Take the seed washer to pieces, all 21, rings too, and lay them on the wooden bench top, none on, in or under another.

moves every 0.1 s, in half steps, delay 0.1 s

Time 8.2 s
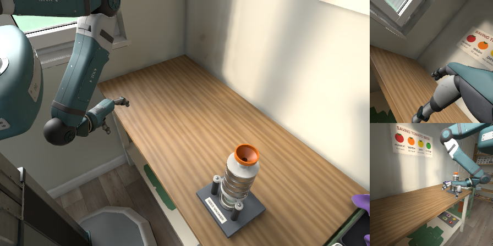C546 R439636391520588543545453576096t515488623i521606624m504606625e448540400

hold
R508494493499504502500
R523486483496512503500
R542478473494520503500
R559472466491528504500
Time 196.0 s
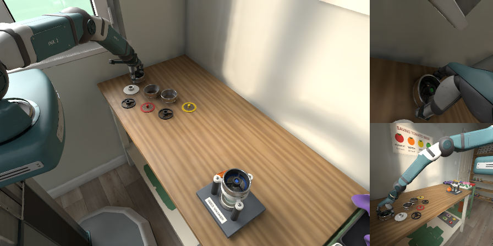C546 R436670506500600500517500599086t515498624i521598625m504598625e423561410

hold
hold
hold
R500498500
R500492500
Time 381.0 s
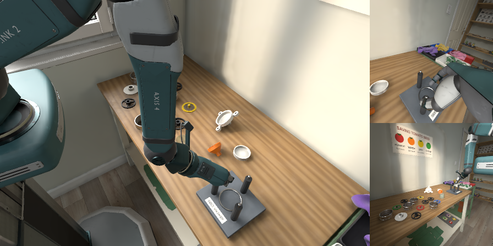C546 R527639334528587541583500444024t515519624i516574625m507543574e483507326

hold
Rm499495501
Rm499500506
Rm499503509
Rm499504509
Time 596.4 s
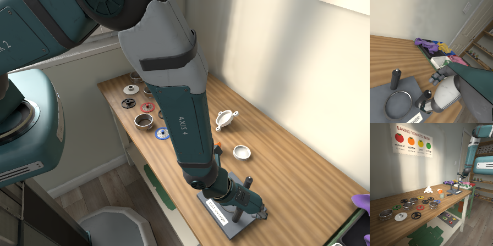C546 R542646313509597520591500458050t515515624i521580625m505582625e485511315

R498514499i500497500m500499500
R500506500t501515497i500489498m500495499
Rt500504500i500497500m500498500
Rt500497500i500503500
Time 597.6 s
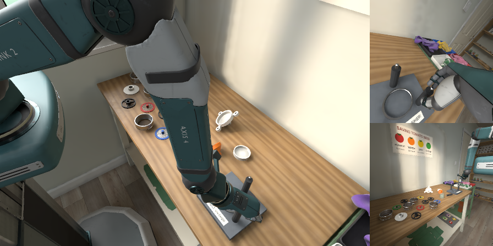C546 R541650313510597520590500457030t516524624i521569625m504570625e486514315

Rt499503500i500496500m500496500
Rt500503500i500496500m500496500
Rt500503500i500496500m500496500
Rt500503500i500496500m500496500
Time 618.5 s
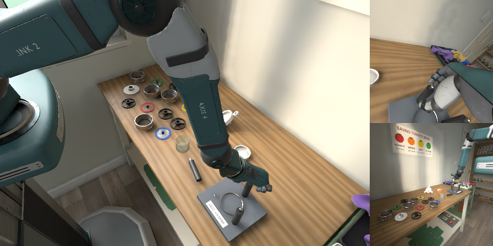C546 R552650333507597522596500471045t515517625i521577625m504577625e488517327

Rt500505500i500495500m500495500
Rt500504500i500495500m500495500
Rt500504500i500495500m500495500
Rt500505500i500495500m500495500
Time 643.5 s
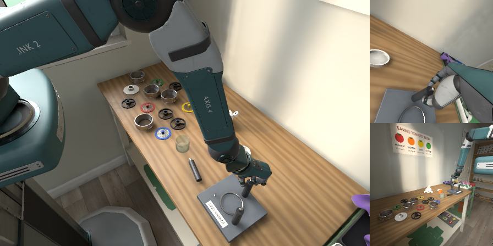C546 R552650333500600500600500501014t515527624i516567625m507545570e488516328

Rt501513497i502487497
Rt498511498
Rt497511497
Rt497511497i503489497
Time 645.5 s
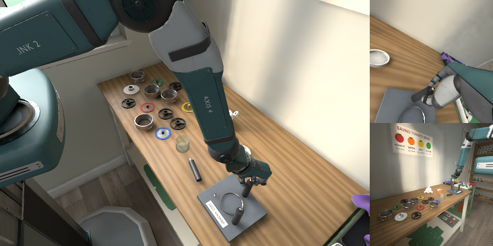C546 R552650333500600500600500501012t516528624i516566625m507545570e488516328

Rt498511498i502488498
Rt497511498
Rt497511497
Rt496512497i503489496
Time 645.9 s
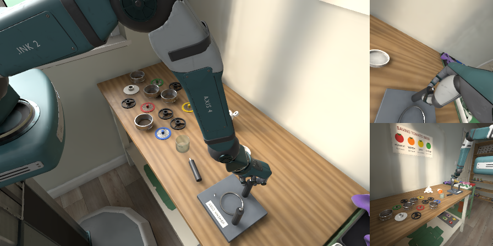C546 R552649333500600500600500502008t516530624i516562625m507545570e488516328

Rt496513497i504488496
Rt496514497i505488496
Ri504487496
Rt499514498i502487497
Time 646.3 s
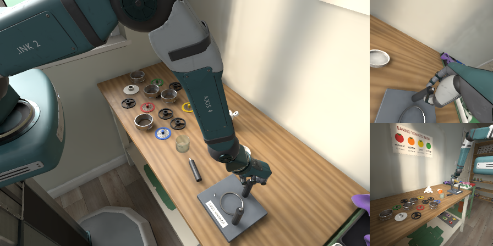C546 R552650333500600500600500501006t510532624i521561625m507545570e488516328

Rt501514498i500487497
Rt496503500i502498500
Rt495500500i504501500
Rt495499500i504503500
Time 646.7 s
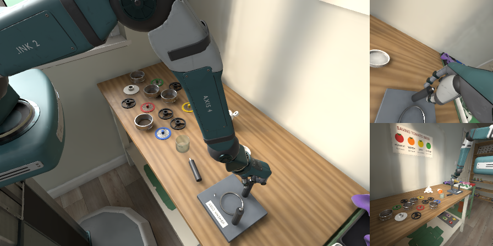C546 R552649333500600500600500501001t504535625i527557626m507545570e488516328

Rt500496500i501504500
Rt506493500i494507500
Rt513493500i488507500
Rt514495500i487505500
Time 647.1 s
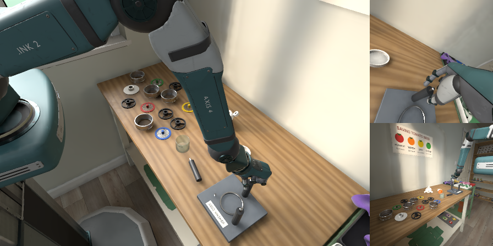C546 R552650333500600500600500501007t503531625i528562626m507545570e488516328

Rt510500499i492500499
Rt505506498i497493498
Rt502512498i501488498
Rt500512498i501487498
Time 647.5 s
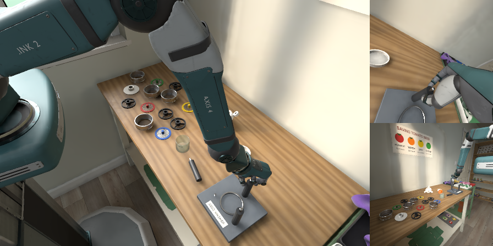C546 R552650333500600500600500501010t516529624i516565625m507545570e488516328

Rt498511498
Rt497511497i502489497
Rt496512496i503489496
Rt496512497i505488496
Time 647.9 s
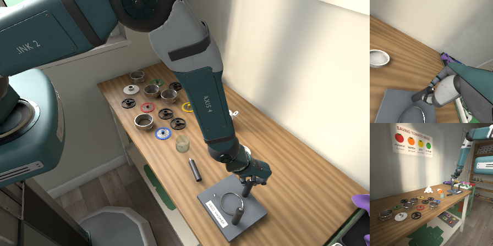C546 R552649333500600500600500502008t516530625i515562626m507545570e488516328

Rt496513497i505488496
Rt497514497i504487496
Rt498515498i502487497
hold
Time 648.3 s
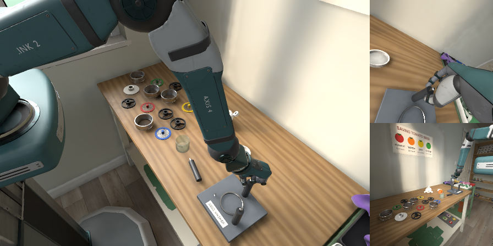C546 R552650333500600500600500501005t509532624i523560625m507545570e488516328

Ri499488497
Rt496501500i503500500
Rt495499499i505502499
Rt497497499i503504499
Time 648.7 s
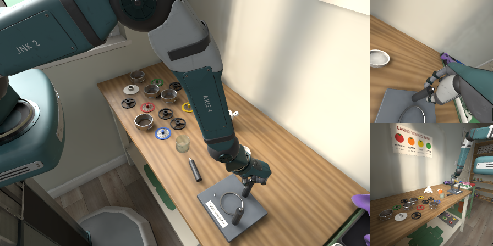C546 R552649333500600500600500501001t504535625i527557626m507545570e488516328

Rt503494500i497506500
Rt510492500i490507500
Rt514494500i486506500
Rt512498500i490502500
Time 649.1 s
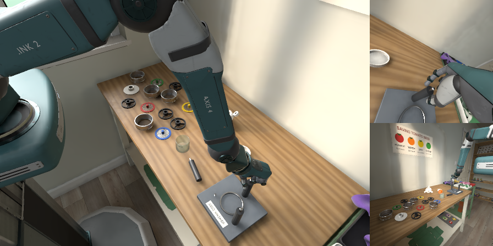C546 R552650333500600500600500501010t505530624i525564625m507545570e488516328

Rt507504499i496496500
Rt503510498i500490498
Rt501513497i502487497
Rt498511498i502488498
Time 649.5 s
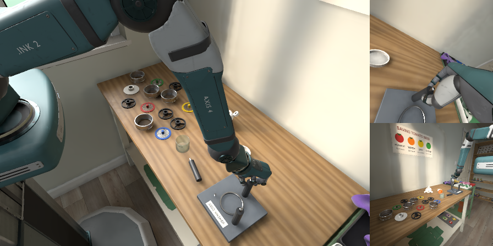C546 R552650333500600500600500501009t517530624i516563625m507545570e488516328

Rt497511498
Ri502489497
Rt496512497i503488496
Rt496513497i504488496
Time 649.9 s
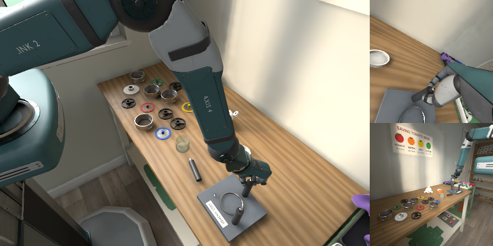C546 R552649333500600500600500502008t514531624i517562626m507545570e488516328

Rt496514497i504488496
Rt498515497i503487496
Rt499514497
Rt501514498i500487497
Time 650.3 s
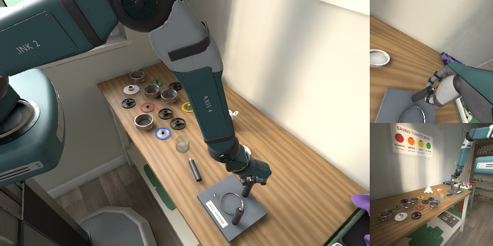C546 R552650333500600500600500501004t508533624i524560625m507545570e488516328

Rt496502500i502499500
Rt495499500i504502500
Rt496498500
Rt501495500i500505500
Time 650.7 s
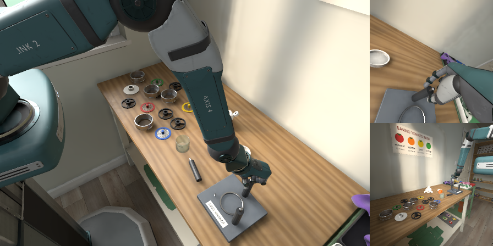C546 R552650333500600500600500501002t502535624i528558625m507545570e488516328

Rt508493500i493507500
Rt513493500i487507500
Rt514495500i488504500
Rt509501499i493498499
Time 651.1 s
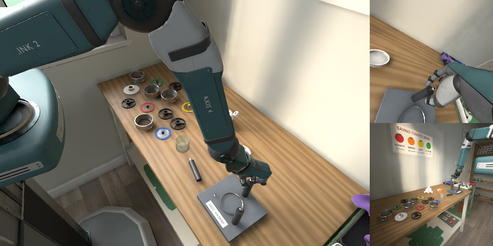C546 R552650333500600500600500501012t508528624i522566625m507545570e488516328

Rt504508498i498492498
Rt501513498i501487498
Rt498512498i502488498
Rt497511498
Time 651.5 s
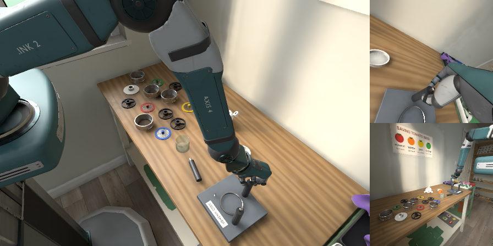C546 R552650333500600500600500502008t517530624i515563625m507545570e488516328

Rt497511497
Rt497512497i503488497
Rt496512497i504488496
Rt496513497i504488496
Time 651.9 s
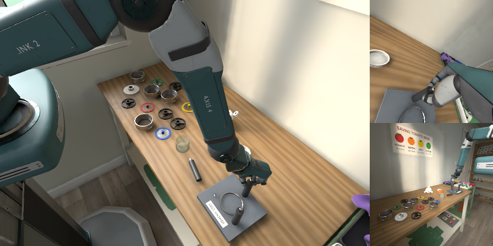C546 R552649333500600500600500502008t514531624i517562626m507545570e488516328

Rt497514497i504487496
Rt498515497
Ri501487497
Rt497503500i503498500
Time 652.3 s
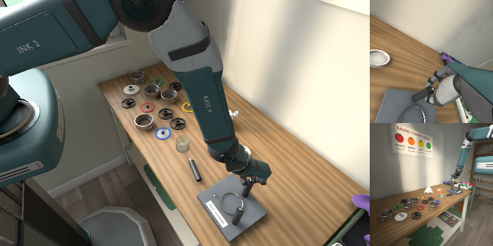C546 R552649333500600500600500501003t507533624i524559625m507545570e488516328

Rt496500500i504500500
Rt495499500i504502500
Rt498497500i501504500
Rt504494500i495507500
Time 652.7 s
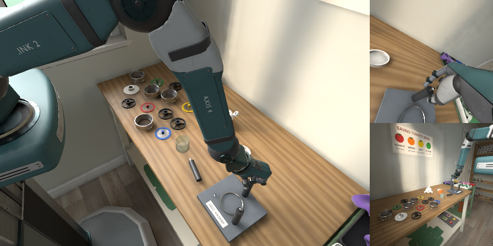C546 R552650333500600500600500501002t501534624i529558625m507545570e488516328

Rt512493500i489507500
Rt515494500i487505500
Rt511498500i491501500
Rt505505499i496495499
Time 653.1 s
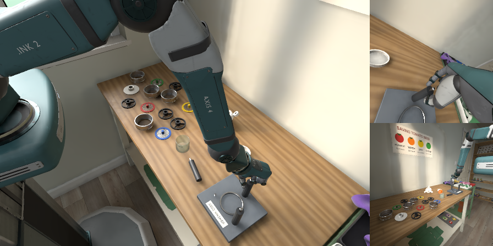C546 R552650333500600500600500501013t511527624i519566626m507545570e488516328

Rt502511498i500489498
Rt501513497i502487497
Rt498511497
Ri502489497
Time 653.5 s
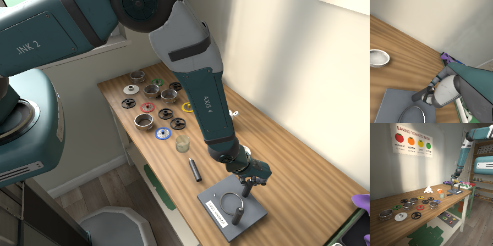C546 R552650333500600500600500502008t517530624i515563625m507545570e488516328

Rt497511497
Rt497511497i503489496
Rt497512497
Rt497513497i503488496
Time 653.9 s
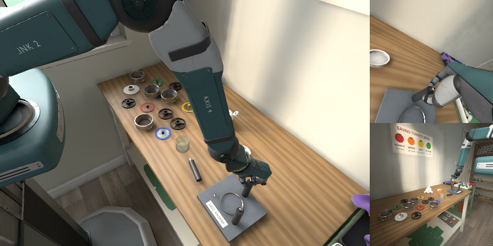C546 R552650333500600500600500501008t514531624i517562625m507545570e488516328

Ri503488497
Rt499513498
hold
Rt497500500i502501500
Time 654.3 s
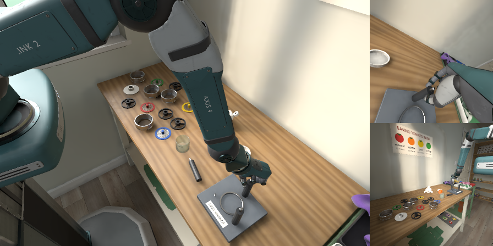C546 R552650333500600500600500501005t509532624i522561625m507545570e488516328

Rt496497500i503503500
Rt497496500i502504500
Rt502496500i499504500
Rt507496500i494504500
